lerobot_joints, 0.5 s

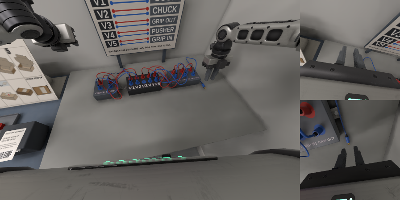R joints 97 46 -118 74 102 -81 -163, 482 -349 73, -20 -7 -98, 12 -99 5, 23. L joints 98 64 -97 114 47 -67 -110, 554 300 239, 75 13 -64, 17 -98 0, 23. Torso joints 425. Base. Head -3 57. Camera 109 -4 464, 54 -3 -84, -6 -100 0
{"right_j1.pos": 96.8, "right_j2.pos": 46.5, "right_j3.pos": -118.1, "right_j4.pos": 73.8, "right_j5.pos": 102.3, "right_j6.pos": -81.4, "right_j7.pos": -162.8, "right_grip.pos": 21, "left_j1.pos": 98.4, "left_j2.pos": 63.9, "left_j3.pos": -97.0, "left_j4.pos": 114.2, "left_j5.pos": 47.4, "left_j6.pos": -66.8, "left_j7.pos": -109.5, "left_grip.pos": 21, "t1.pos": 424.9, "forward.pos": 0.0, "left.pos": 0.0, "turn_left.pos": 0.0, "pan.pos": -3.4, "tilt.pos": 57.3}

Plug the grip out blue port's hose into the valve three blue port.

{"right_j1.pos": 94.3, "right_j2.pos": 47.4, "right_j3.pos": -115.8, "right_j4.pos": 70.2, "right_j5.pos": 105.5, "right_j6.pos": -79.8, "right_j7.pos": -167.2, "right_grip.pos": 21, "left_j1.pos": 98.4, "left_j2.pos": 63.9, "left_j3.pos": -97.0, "left_j4.pos": 114.2, "left_j5.pos": 47.4, "left_j6.pos": -66.8, "left_j7.pos": -109.5, "left_grip.pos": 21, "t1.pos": 424.9, "forward.pos": 0.0, "left.pos": 0.0, "turn_left.pos": 0.0, "pan.pos": -3.3, "tilt.pos": 57.2}
